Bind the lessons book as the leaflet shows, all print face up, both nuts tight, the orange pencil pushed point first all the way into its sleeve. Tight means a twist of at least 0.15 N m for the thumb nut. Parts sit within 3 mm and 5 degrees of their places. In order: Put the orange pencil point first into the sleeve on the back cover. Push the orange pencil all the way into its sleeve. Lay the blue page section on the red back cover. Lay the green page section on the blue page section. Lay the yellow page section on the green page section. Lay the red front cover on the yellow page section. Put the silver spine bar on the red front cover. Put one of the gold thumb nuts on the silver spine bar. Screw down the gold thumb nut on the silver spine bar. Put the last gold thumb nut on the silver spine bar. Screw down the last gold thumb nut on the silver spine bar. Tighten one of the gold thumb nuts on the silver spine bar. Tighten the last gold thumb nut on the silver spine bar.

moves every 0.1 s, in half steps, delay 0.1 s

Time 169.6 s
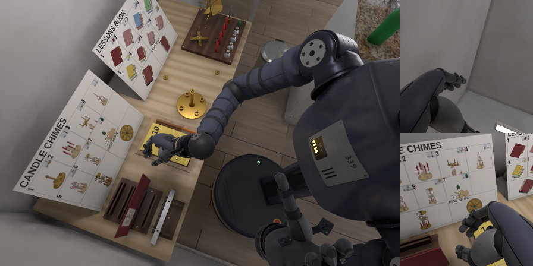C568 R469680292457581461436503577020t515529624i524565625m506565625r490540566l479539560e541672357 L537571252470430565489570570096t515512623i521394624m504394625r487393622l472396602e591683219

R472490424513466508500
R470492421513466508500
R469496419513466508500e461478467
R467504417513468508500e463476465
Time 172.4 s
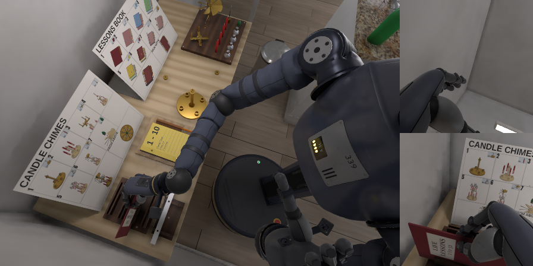C568 R455692261469586458409487540000t515537624i524551626m506552625r490540566l479539560e530667342 L537571252470430565489570570096t515512623i521394624m504394625r487393622l472396602e591683218

R500484500t506537479i495482490m499483489l501500497e491492504
R502466503m499484490r500500497
R503452515499502498500t506535481m500483490r500500497l501501498
R507442530495506496500t506534481i496481490l501500498
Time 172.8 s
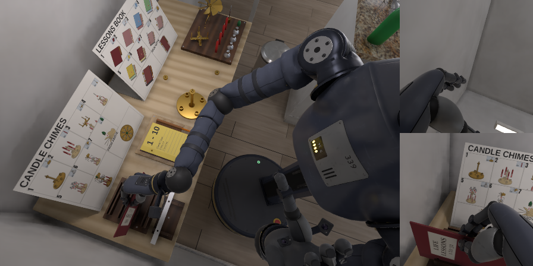C568 R456686262469585458410488541000t514540623i522552625m505552624r490540562l479540557e528665344 L537571252470430565489570570096t515512623i521394624m504394625r487393622l472396602e591683218

R518438556488512494500r500500497l500500498
R527440579483516493500e512502558
R533450590480520492500i495482491r500501497l500500498e520506565
R533462590477522489500e529508560
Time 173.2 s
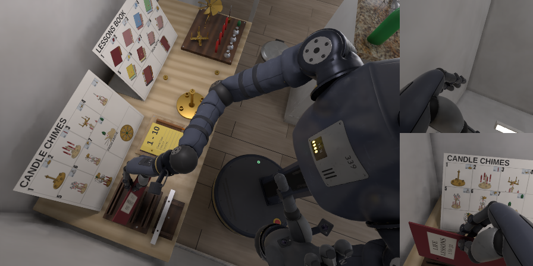C568 R461673277468582452414497552000t515540623i524551625m505552625r490540559l479540554e530666355 L537571252470430565489570570096t515512623i521394624m504394625r487393622l472396602e591683218

R535474589476524488500r500501498l500501498e537512557
R539480588477524489500e544512557
R539488585477524489500e547512555
R533494580476526488500i495481490r500501499l500501499e549510551
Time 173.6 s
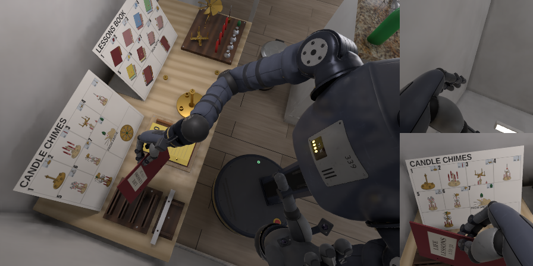C568 R469668295465575444425514565000t515540623i523552625m505552625r490541557l478541552e540668367 L537571252470430565489570570096t515512623i521394624m504394625r487393622l472396602e591683218

R527504572476526488500
R524512564475526489500
R522520558475524489500r499501499l500500499
R522522554477524489500
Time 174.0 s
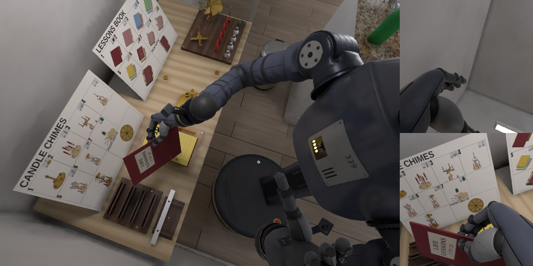C568 R474670309460567437440533573000t515540623i523551625m505552625r490542556l478542551e552671375 L537571252470430565489570570096t515512623i521394624m504394625r487393622l472396602e591683218

R522524551477526489500
R522528548475526489500
R524530544475524489500e560510518
R524534540477524489500e558508515
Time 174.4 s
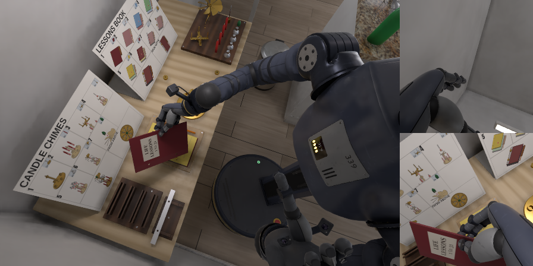C568 R479675320454559434458551575000t515540623i523551625m505552625r489543556l478541551e564673379 L537571252470430565489570570096t515512623i521394624m504394625r487393622l472396602e591683218

R520534538477526489500
R517536537476526488500
R516538535475524489500
R514538537476524490500
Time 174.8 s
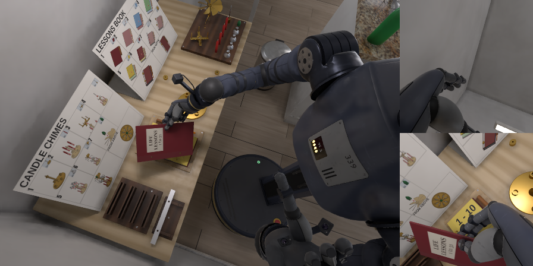C568 R482683328446551433476567570000t515540623i523551625m505552625r489543556l478541551e577675379 L537571252470430565489570570096t515512623i521394624m504394625r487393622l472396602e591683218

R516538535477526489500
R515536534477526489500
R516534533475524489500e546502492
R519532536475524489500
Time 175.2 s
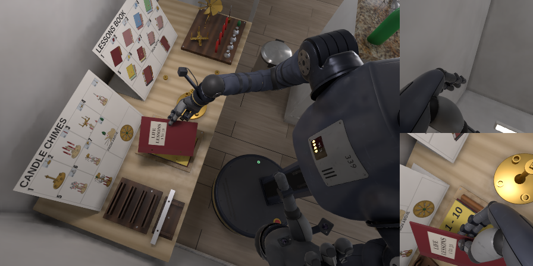C568 R485691335437544436494580560000t515540623i523551625m505552625r489543556l478541551e587677377 L537571252470430565489570570096t515512623i521394624m504394625r487393622l472396602e591683218

R520534538476524490500
R519534536477524489500
R515532531479522491500
R510526525481520491500
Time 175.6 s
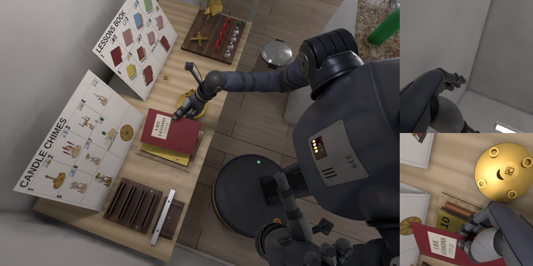C568 R489697343430538440510589545000t515540623i523551625m505552625r489543556l478541551e596677374 L537571252470430565489570570096t515512623i521394624m504394625r487393622l472396602e591683218

R505516514489512495500
hold
hold
hold
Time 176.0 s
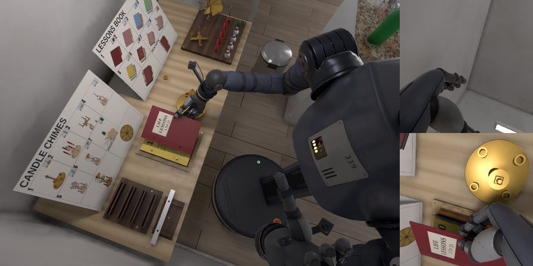C568 R489700345427537442514591540000t515540623i523551625m505552625r489543556l478541551e598677372 L537571252470430565489570570096t515512623i521394624m504394625r487393622l472396602e591683218

R499502491498500497500
R497508482495500496500
R493516473489502495500
R492518469488504494500
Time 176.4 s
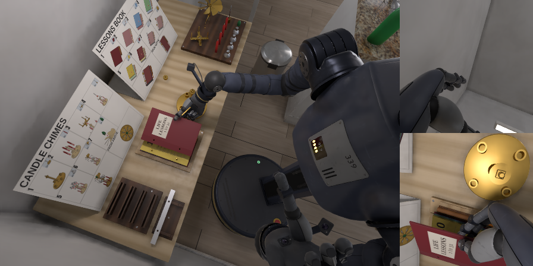C568 R488701341428536441516592536000t515540623i523551625m505552625r489543556l478541551e596678370 L537571252470430565489570570096t515512623i521394624m504394625r487393622l472396602e591683218

R492516469492502496500
R492516476e490506490
R494516485e495502496
R497516492
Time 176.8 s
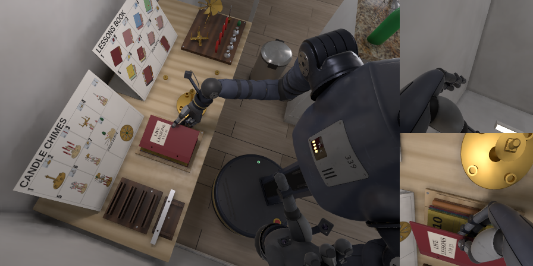C568 R487705336428535440518593533000t515540623i523551625m505552625r489543556l478541551e594680367 L537571252470430565489570570096t515512623i521394624m504394625r487393622l472396602e591683219

R502514496
R505512496
R503510498
hold
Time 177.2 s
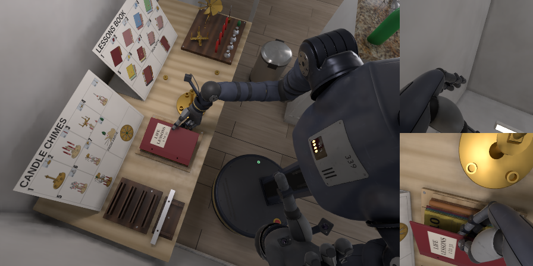C568 R487708335428535440518593533000t515540623i523552625m505552625r489543556l478541551e595680366 L537571252470430565489570570096t515512623i521394624m504394625r487393622l472396602e591683218

R496502501
R492502503
R494504502
R496504501
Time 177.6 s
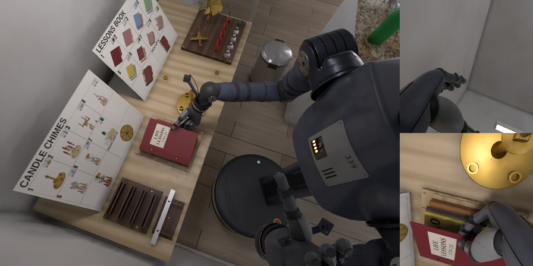C568 R486708336428535440518593533000t515540623i523551625m505552625r489543556l478541551e594680366 L537571252470430565489570570096t515512623i521394624m504394625r487393622l472396602e591683218

R500502500
R503502498
hold
R502502499
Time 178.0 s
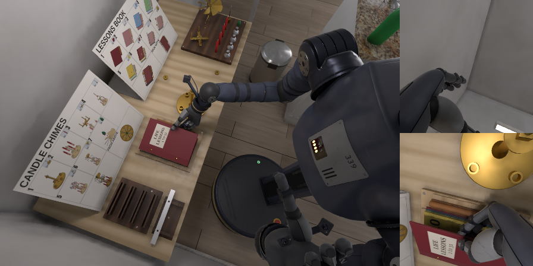C568 R486709335428535440518593533000t515540623i523551625m505552625r489543556l478541551e595680366 L537571252470430565489570570096t515512623i521394624m504394625r487393622l472396602e591683218

R502502499
hold
hold
hold
R500496500502500499500t502518493i497490496m500491495
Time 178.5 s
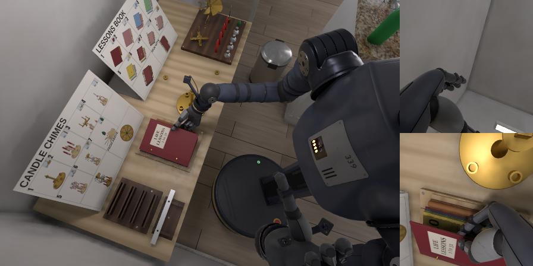C568 R486709335428535440518593533000t515540623i523551625m505552625r489543556l478541551e595680365 L537571252470430565489570570096t515512623i521394624m504394625r487393622l472396602e591683218

R499492496508500497500t499500500i500499500m500499500
R497490492518500494500t500499500i500501500m500501500
R497490490529500489500t500498500i501503500m500503500
R496496488533500488500t500497499i500504499m500504499
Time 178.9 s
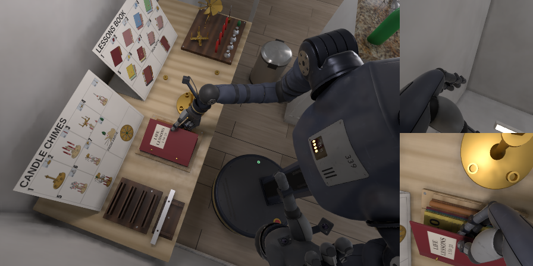C568 R486708334430546446523587544001t515537624i524554626m505554625r489543556l478541551e590681365 L537571252470430565489570570096t515512623i521394624m504394625r487393622l472396602e591683218

R496502491536500489500t500492500i501509500m500509500r500499502l500500501
R497506492536500489500t500491501i500510500m500509501r501497503l501497503
R496508495536502489500t500494501r500498506l501498507
R499510498535502487500m501503500r500499504l501499505e467508467
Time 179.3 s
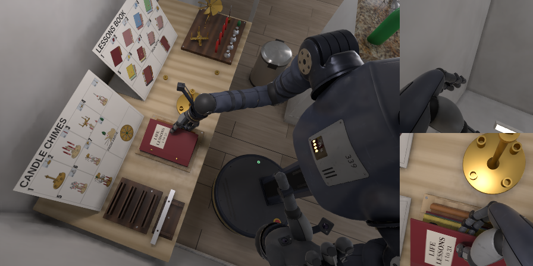C568 R486710334435564460529570565019t515529624i524564625m505563626r490540559l478539554e582682363 L537571252470430565489570570096t515512623i521394624m504394625r487393622l472396602e591683218

R500510503535502487500l501499505e471508467
R501506509530502491500m501501500r500500502l500500503e479506478
R503502515523500494500l500500502e489504488
R507498520514500495500r500500502e500502493
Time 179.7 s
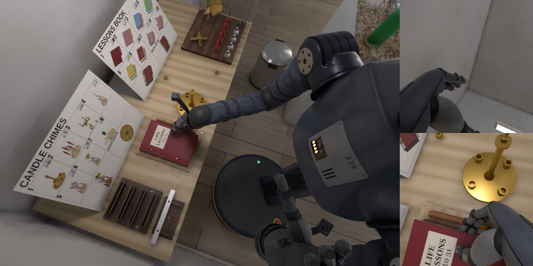C568 R486711337440576475534552578021t515529624i524565625m506565625r490540563l478539559e578684357 L537571252470430565489570570096t515512623i521394624m504394625r487393622l472396602e591684219

R508492524509500496500r500500502e504500495
R508480521509500496500r500500502
R505468514510498497500r500500502
R496456498510486497500
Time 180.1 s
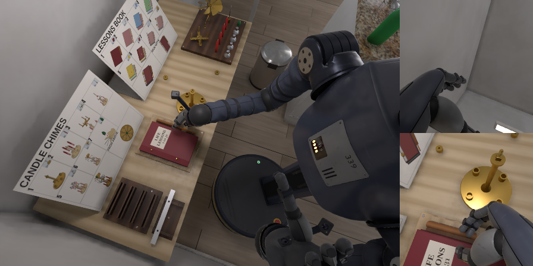C568 R488707341442579481535546582021t515529624i524565625m506565626r490540565l478539559e577683358 L537571252470430565489570570096t515512623i521394624m504394625r487393622l472396602e591683218

R493452483512474496500
R492458471514468495500
R490466463515466494500
R490478455515466494500e460492509
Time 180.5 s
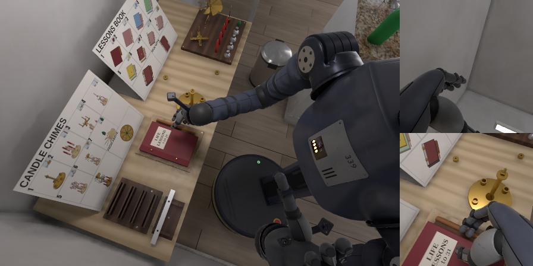C568 R487699336449583477517536592021t515529624i524565625m506565626r490540566l478539559e570682360 L537571252470430565489570570096t515512623i521394624m504394625r487393622l472396602e591683218

R492486449514466495500e464492504
R494494440513466493500e466494495
R496498434513466493500e467496485
R498502430514466495500e469496481
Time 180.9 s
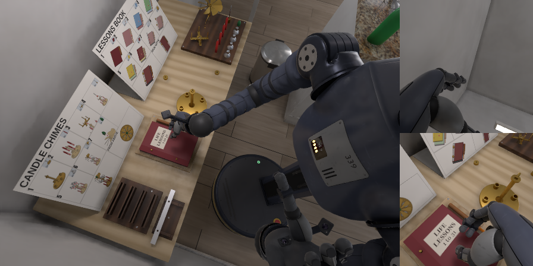C568 R486697323460588474494526596021t515529624i524565625m506565626r490540566l478539559e562681359 L537571252470430565489570570096t515512623i521394624m504394625r487393622l472396602e591683218

R498506430514466495500e470496479
R497506435514466495500e470496479
R499504437513466493500e470494479
R497504435513466493500e470494475
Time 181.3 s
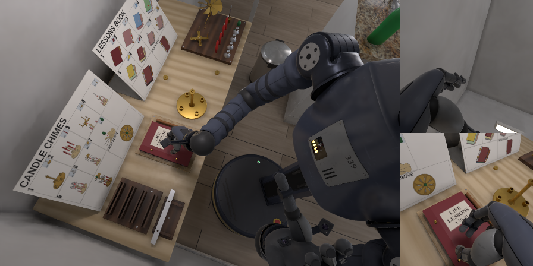C568 R486698309470592475471516594021t515529624i524565625m506565626r490540566l478539559e555680354 L537571252470430565489570570096t515512623i521394624m504394625r487393622l472396602e591683219

R495506432514466495500e470492472
R498506432514466495500e470492472
R501504433511466495500e468490473
R500504436513466493500e462486475
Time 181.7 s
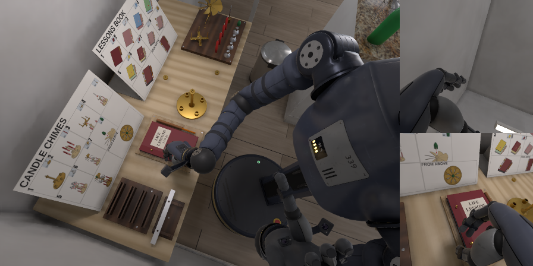C568 R486700294480595478448509585021t515529624i524565625m506565626r490540566l478539559e548678348 L537571252470430565489570570096t515512623i521394624m504394625r487393622l472396602e591683218

R499504434514466495500e463484473
R501508433514466495500e468486466
R500510431513466493500
R498510430513466493500
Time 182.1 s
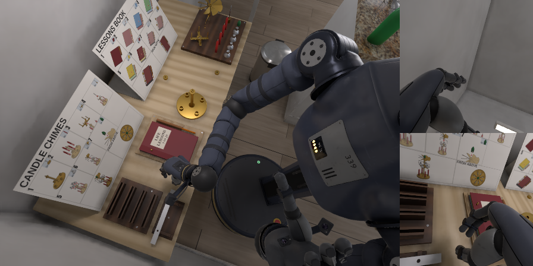C568 R486702280489598484429503570021t515529624i524565625m506565626r490540566l478539559e541675341 L537571252470430565489570570096t515512623i521394624m504394625r487393622l472396602e591683219

R494512430512466496500t500498500i500502500m500502500
R491516430512466496500
R488518429513466493500
R483524426513468493500
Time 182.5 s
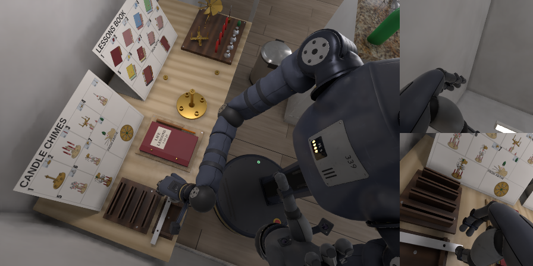C568 R484705265496600492413500550025t515527624i524567625m506567626r490540566l478539559e537671330 L537571252470430565489570570096t515512623i521394624m504394625r487393622l472396602e591683219

R479532426512470496500e475472444
R480528438510474497500e471468457
R484520457506482498500e473470473
R492510479502490499500e483482487
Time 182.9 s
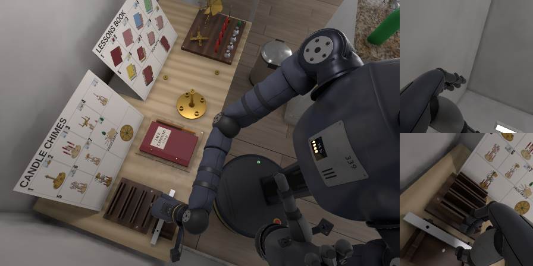C568 R480711252500600500406499533025t515527624i524567625m506567626r490540566l478539559e531665320 L537571252470430565489570571096t515512623i521394624m504394625r487393622l472396602e591683219

hold
hold
hold
R498510504
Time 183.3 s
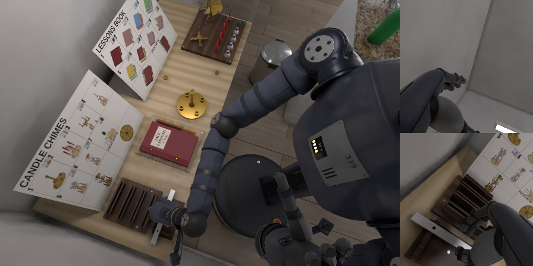C568 R480711251500600500405500532025t515527624i524567625m506567626r490540566l478539559e530664320 L537571252470430565489570570096t515512623i521394624m504394625r487393622l472396602e591683218

R496522505e495498506
R497530507e487492507
R496532505e486490505
R498530504e491492501
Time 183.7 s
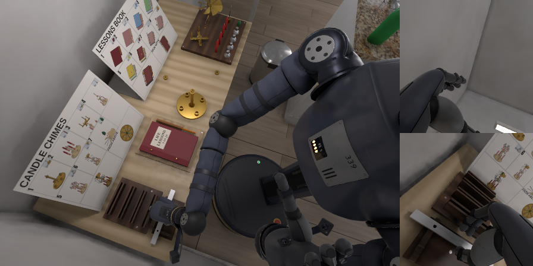C568 R479717253500600500405500532025t515527624i524567625m506567626r490540566l478539559e528663321 L537571252470430565489570570096t515512623i521394624m504394625r487393622l472396602e591683218

R500524500t500504500i500496500m500495500e494494499
R500514500500502500500t500505500i500495500m500495500e496496498
Ri500495500m500495500
Rt500504500i500495500m500497500
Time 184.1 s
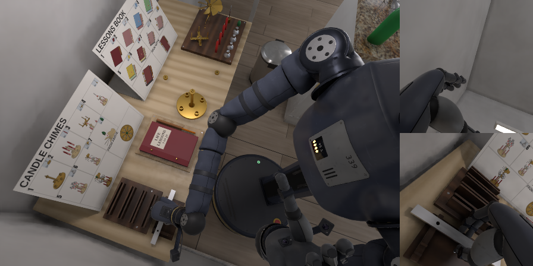C568 R479720253499600500405499532017t515530624i524563625m506561626r490540566l478539559e528662321 L537571252470430565489570570096t515512623i521394624m504394625r487393622l472396602e591683218

Rt501501500i500499500
R500498500t501506498i499499499m500497498r500500498l501500499
Rt501508498i499498499r500500497l501500497
hold
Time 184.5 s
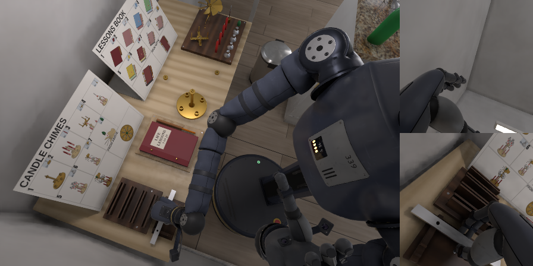C568 R479720253500600500405500532015t515531624i523562625m506560625r490540564l479539558e528662321 L537571252470430565489570570096t515512623i521394624m504394625r487393622l472396602e591683218

Rt500508498i500496499m500495499r500500497l501500497
Rr500500497
Rl500500498
R500498500r500500497l500500498
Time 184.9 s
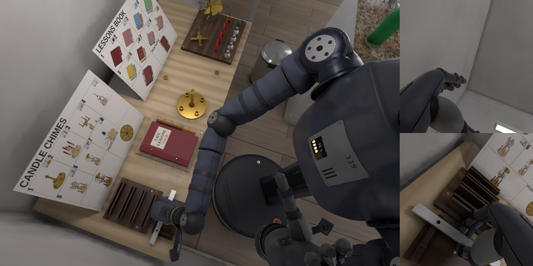C568 R479720253500600500405500533014t515532624i524561625m507560626r490540561l479539555e528662321 L537571252470430565489570570096t515512623i521394624m504394625r487393622l472396602e591683218

R498486501
R497472502m499495498r500501497l500501498
R499464513500492500500
R504462526500482500500
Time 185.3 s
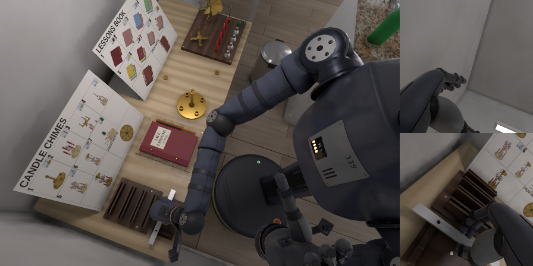C568 R479715254500600500405500530014t515532624i524561625m506560626r490540558l479540553e526661324 L537571252470430565489570570096t515512623i521394624m504394625r487393622l472396602e591683218

R507466540500472500500r500501499l500501499
R505470548500466500500
R505474551499462498500
R505476551499462498500r500501499l500501499e486484589
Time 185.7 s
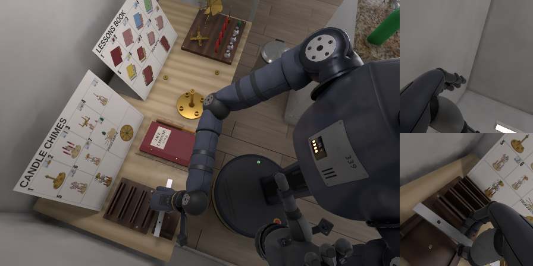C568 R480708263500600500400500507014t515532624i524561625m506560626r490541557l478541552e523661341 L537571252470430565489570570096t515512623i521394624m504394625r487393622l472396602e591683218

R505482551500462500500e489478587
R503486552500462500500
R500488552500462500500r499501499
R498492551502462499500
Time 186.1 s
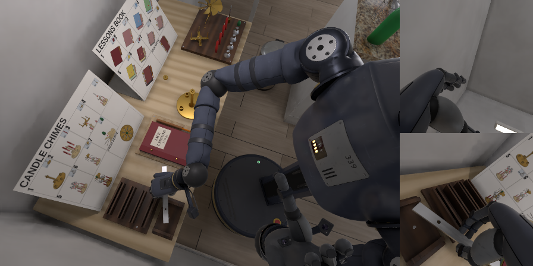C568 R481705274499600500402499479014t515532624i524561625m506560626r490542556l478542551e522656359 L537571252470430565489570570096t515512623i521394624m504394625r487393622l472396602e591683218

R496496552500464497500
R494496554499464498500
R494498554498462501500
R493502552500462500500
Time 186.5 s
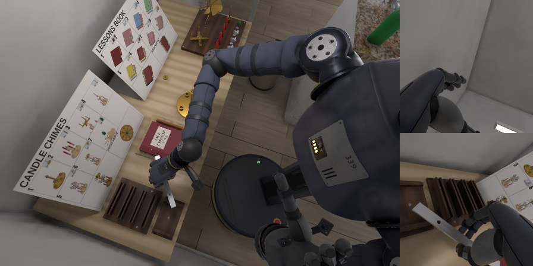C568 R480704285499600500412500452014t515532624i524561625m506560626r490543556l478542551e524649375 L537571252470430565489570570096t515512623i521394624m504394625r487393622l472396602e591683218

R494502554500462500500
R494502554499462498500e507452557
R495502555499462498500e506450553
R493502555500464500500e506452545
